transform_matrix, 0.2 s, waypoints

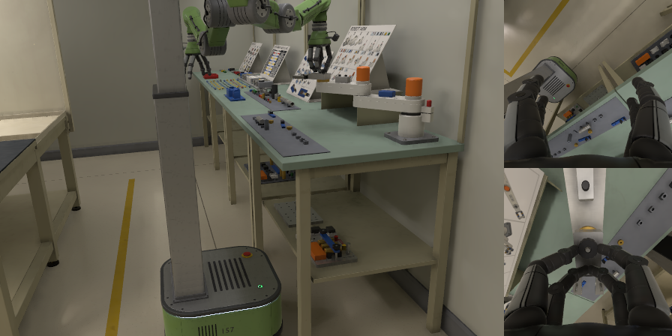R 490 180 1017, 0 0 -100, -82 -57 0, 22, tips 18 -19 146, 18 20 146, -18 4 145, -18 -5 145. L 22 539 992, 0 0 -100, 68 73 0, 126, tips 18 74 147, 18 -74 147, -18 -74 147, -18 74 147. Base. Camera -146 -1569 1196, 18 94 -30, 98 -20 -4
right matrix: 0.566 -0.824 -0.003 0.490 -0.824 -0.566 0.002 0.180 -0.003 0.001 -1.000 1.017; gripper: 0.022; thumb: 0.018 -0.019 0.146; index: 0.018 0.020 0.146; middle: -0.018 0.004 0.145; ring: -0.018 -0.005 0.145
left matrix: -0.729 0.685 0.002 0.022 0.685 0.729 -0.004 0.539 -0.004 -0.001 -1.000 0.992; gripper: 0.126; thumb: 0.018 0.074 0.147; index: 0.018 -0.074 0.147; middle: -0.018 -0.074 0.147; ring: -0.018 0.074 0.147
base: 0.000 0.000 0.000

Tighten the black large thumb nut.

right matrix: 0.454 -0.891 -0.003 0.492 -0.891 -0.454 0.002 0.181 -0.003 0.002 -1.000 1.018; gripper: 0.008; thumb: 0.019 0.011 0.130; index: 0.018 -0.022 0.121; middle: -0.018 -0.031 0.118; ring: -0.018 0.031 0.118
